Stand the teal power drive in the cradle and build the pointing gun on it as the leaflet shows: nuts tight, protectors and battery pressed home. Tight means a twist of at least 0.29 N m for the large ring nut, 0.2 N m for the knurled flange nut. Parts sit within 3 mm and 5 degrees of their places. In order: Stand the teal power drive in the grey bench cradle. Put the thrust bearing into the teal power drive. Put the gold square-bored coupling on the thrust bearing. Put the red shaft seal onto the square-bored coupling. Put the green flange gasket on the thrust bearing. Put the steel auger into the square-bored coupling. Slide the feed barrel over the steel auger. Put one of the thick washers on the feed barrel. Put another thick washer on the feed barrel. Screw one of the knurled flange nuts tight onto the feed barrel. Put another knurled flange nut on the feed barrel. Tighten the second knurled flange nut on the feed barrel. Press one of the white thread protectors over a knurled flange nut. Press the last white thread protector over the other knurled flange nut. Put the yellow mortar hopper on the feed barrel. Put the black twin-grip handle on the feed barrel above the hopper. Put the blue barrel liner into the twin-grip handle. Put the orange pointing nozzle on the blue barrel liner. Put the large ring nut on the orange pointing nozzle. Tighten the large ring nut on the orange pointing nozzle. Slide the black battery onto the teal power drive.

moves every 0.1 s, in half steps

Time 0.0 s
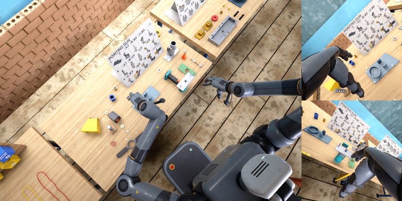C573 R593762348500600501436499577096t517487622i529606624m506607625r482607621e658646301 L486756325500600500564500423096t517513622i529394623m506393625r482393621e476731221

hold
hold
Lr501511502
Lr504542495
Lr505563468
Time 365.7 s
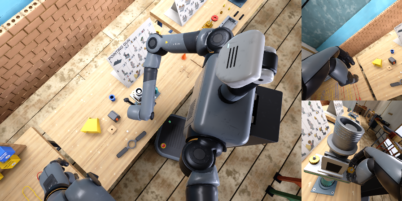C573 R493781332491598516584499554016t516531623i525563624m506562623r487540561e509690377 L435662240500600500580500440031t517477624i526429625m506429624r487460566e531626181

R502500502500558500500t501503500i500499500m500499500r500500501
R502500502500510500500t500499500i500501500m500501500r500500502
R502500502500454500500i500502500m500502500e486484490
R504500500500410500500t500499499i500503500m500503500
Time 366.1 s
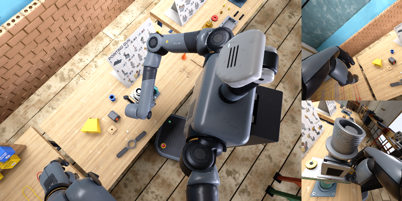C573 R494781332490598516581499559020t516528623i525564624m506564623r487540563e510691377 L435662240500600500580500440031t517477624i526429625m506429624r487460566e531626181

R504500500500394500500t500499499i500503500m500503500
R502500502500390500500t501500500i500499500m500499501r500500504
R502498502500392500500t501503500i500499500m500500501r500500503
R502498502500400500500t502508500i500497500m500498500r500500501
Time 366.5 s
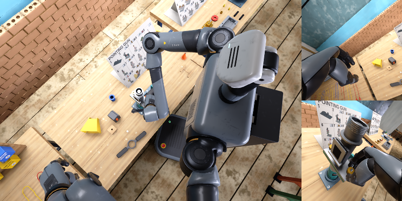C573 R494781332482598504513498599020t517528623i525564624m506565624r487540566e505683375 L435662240500600500580500440031t517477624i526429625m506429624r487460566e531626181

R502500502500440500500t501512498i500496499m500496498r500500497
R502500502500490500500t501512497
R500500500500546500500t500512497i500494499m500495499r500500497
R500500500500588500500m500496499r500500497
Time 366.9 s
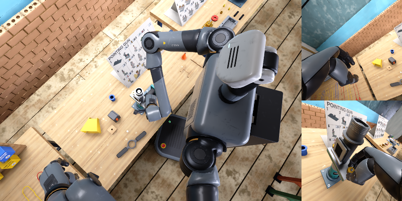C573 R493780332482598505520498598016t516530623i525563624m506563624r487540562e504682375 L435662240500600500580500440031t517477624i526429625m506429624r487460566e531626181

R500500500500604500500
R500502500500608500500t502511497r500500497
R502502500500606500500t502509498i500497499m500497499
R502500500500598500500t502506498i500498499m500498499
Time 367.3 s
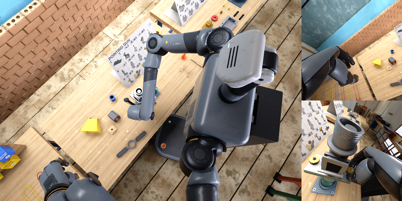C573 R494781332490598516584499553017t517530623i525563624m506563624r487540559e509690377 L435662240500600500580500440031t517477624i526429625m506429624r487460566e531626181

R502500500500558498500t500502500i500499500m500499500r500500501
R502502500498508500500t499500500i500501500m500501500
R504500500498454500500t499500500i500502500m500502500
R504500502500412500500t500499500i500502500m500503500e476474484
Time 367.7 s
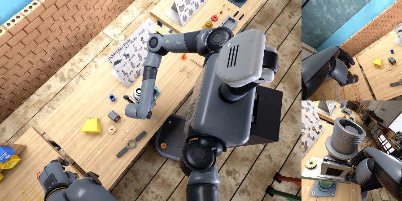C573 R494781332490598515581499559020t516527624i525564624m506564624r487540560e510691378 L435662240500600500580500440031t517477624i526429625m506429624r487460566e531626181

R502500500500394500500t500499499i500503500m500503500
R500500502500392502500t501502500i500499500m500499501r500500507
R502498502500392502500t501506499m500499500r500500506
R502498502500402500500t501510498i500496499m500497499r500500502
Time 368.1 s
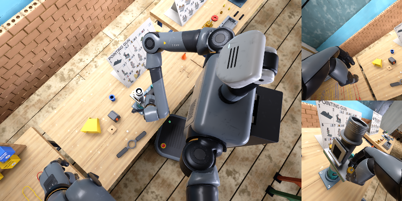C573 R494781332482598504513499599019t517529623i525564624m506564624r487540566e505683375 L435662240500600500580500440031t517477624i526429625m506429624r487460566e531627181

R502500502500442500500t501514496i500495498m500496498r500500497
R502500500500490500500m500496499
R500500500500546500500i500494499r500500497
R500500500500588500500t501511497r500500497
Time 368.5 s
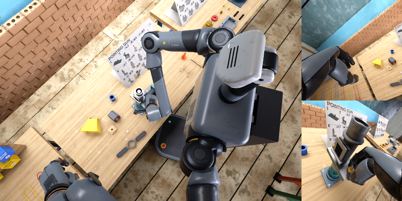C573 R493781332482598505520499598016t516531623i525564624m506563623r487540562e504682375 L435662240500600500580500440031t517477624i526429625m506429624r487460566e531627181

R500500500500604500500
R500500500500608500500r500500497
R500500500500608498500
R502500500500598498500t501508498i500496499m500498499
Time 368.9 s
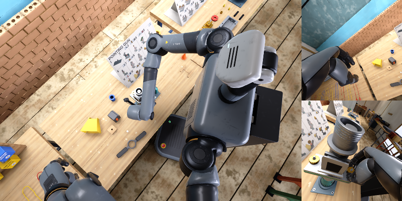C573 R493781332491598516585499553016t516531623i525564624m506562623r487540558e509691377 L435662240500600500580500440031t517477624i526429625m506429624r487460566e531627181

R502500500500558500500t500503500i500499500m500499500r500500501
R504500502500508500500t500500499i500501500m500501500
R504500502500454500500t500499500i500502500m500502500
R504500500500412500500t500499500i500503500m500503500
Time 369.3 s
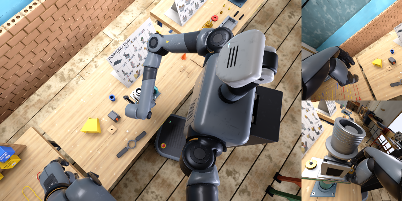C573 R494781332490598516581499559020t516528623i525565624m506563623r487540559e510692377 L435662240500600500580500440031t517477624i526429625m506429624r487460566e531627181

R504500500498394500500t500499500i500503500m500503500
R502500502500390500500t501500500i500498500m500500501r500500507e474458490
R500500502500390502500t501505500
R500498502500400500500t501509498i500495499m500497499r500500503
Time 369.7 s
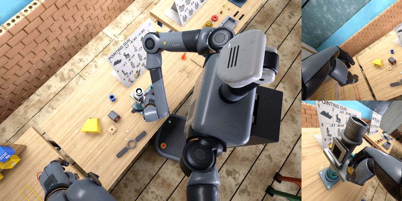C573 R494781332482598504513498599019t517529623i525564625m506564624r487540565e505684375 L435662240500600500580500440031t517477624i526429625m506429624r487460566e531626181

R502498502500440500500t501514496i500494498m500495498r500500497
R502500502500490500500r500500497
R502500500500546500500t501512497m500496499r500500497
R500498500500588500500r500500497
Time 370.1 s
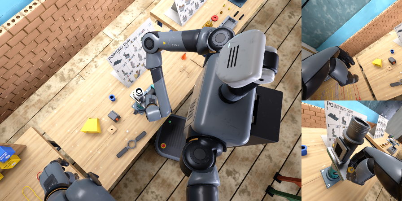C573 R493781332482598505520498598016t516531623i525563624m506563623r487540562e504682375 L435662240500600500580500440031t517477624i526429625m506429624r487460566e531626181

R500498500500604500500
R502500500500606500500r500500497
R502500500500606500500t502510497r500501498
R502500500500598500500t501507498i500497499m500498499
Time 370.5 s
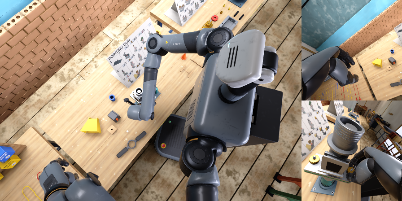C573 R493781332491598516584499554016t517531623i525563624m506562624r487541558e509691377 L435662240500600500580500440031t517477624i526429625m506429624r487460566e531626181

R502498500500560500500t500503500i500499500m500499500r500500501
R504498500500510500500t499500500i500501500m500501500
R504500500500454500500t500499500i500502500m500502500
R504500500500412500500i500503500m500503500
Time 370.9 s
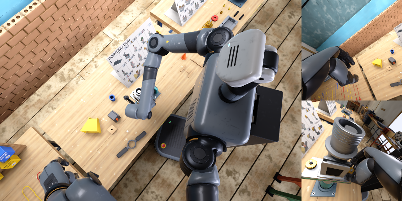C573 R494781332490598516581499559020t516527624i525564624m506564624r487540559e511692377 L435662240500600500580500440031t517477624i526429625m506429624r487460566e531626181

R504500500500394500500t500499499i500503500m500503500
R502500502500390500500t500499499m500503500
R502500502500390500500
R502498502500400500500t500498500i500501500r500500502
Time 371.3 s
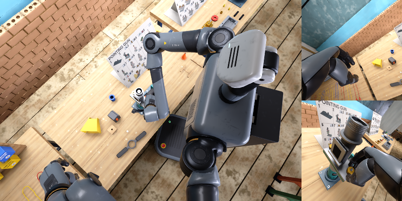C573 R494781332482598504513498599024t516527623i525567624m506567624r487540559e506684375 L435662240500600500580500440031t517477624i526429625m506429624r487460566e531626181

R502498502500438500500i500502501m500501501r500500505
Rt501498501m500501501r500500505
Rm500501501r500500504
Rm500501500r500500503
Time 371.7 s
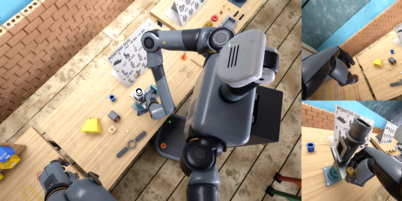C573 R494781332482598501495498600028t517524624i525569625m506568625r487540565e504681375 L435662240500600500580500440031t517477624i526429625m506429624r487460566e531626181

R500500500500500500500t500503500i500497500m500497500
Ri500498500m500499500
Rt500507499i500496499m500497499r500500499
R500500500500502500500t500503500i500497500m500497500r500500501
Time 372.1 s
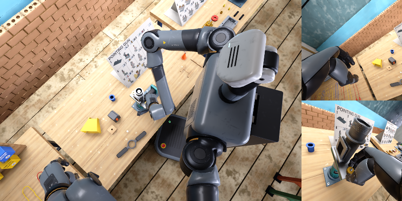C573 R494781332482598501495498600021t517528623i525565624m506566624r487540566e504681375 L435662240500600500580500440031t517477624i526429625m506429624r487460566e531626181

R500500500500512500500t500504499i500497499m500498499r500500499
R498500500500550500500t501507498i500496499m500497499r500500497
R498500500500588500500t501506498i500498499
R498500500500604500500i500498500r500500497
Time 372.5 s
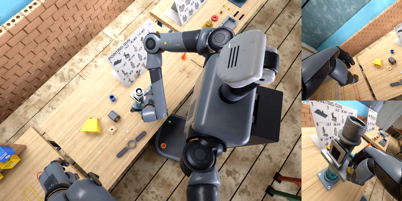C573 R494781332484598508539499592018t516529623i525564624m506563623r487540563e506685375 L435662240500600500580500440031t517477624i526429625m506429624r487460566e531626181

R500500500500606500500t502507499r500500497
R500500500500606500500t502508498i500496499m500498499
R500500500500598500500t501506499i500497499
R502500502500558500500t500502499i500499499m500500501r500500501
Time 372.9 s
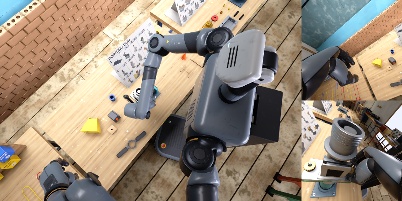C573 R494781332493598517591499541017t516530623i525563624m506563623r487540561e511693378 L435662240500600500580500440031t517477624i526429625m506429624r487460566e531626181

R502500502500510500500t500499500i500501500m500501501
R504500502500454500500t500499499i500502500m500503500
R504500500500412500500t500499500i500503501m500503500r500500501e476474484
R502500500500396500500t500499500m500503500
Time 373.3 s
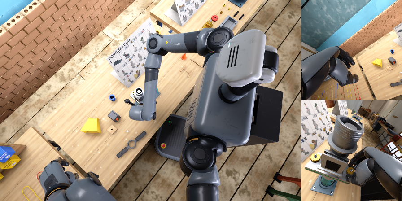C573 R494781332487598513567499574022t516527623i525566624m506565624r487540562e510691377 L435662240500600500580500440031t517477624i526429625m506429624r487460566e531626181

R502500502500390500500i500499500m500499501r500500505
R502500502500390500500t501503500i500499500m500500501r500500504
R502498502500400500500t501507499i500497499m500498499r500500501
R502498502500442500500t501500500i500501500m500501500r500500501
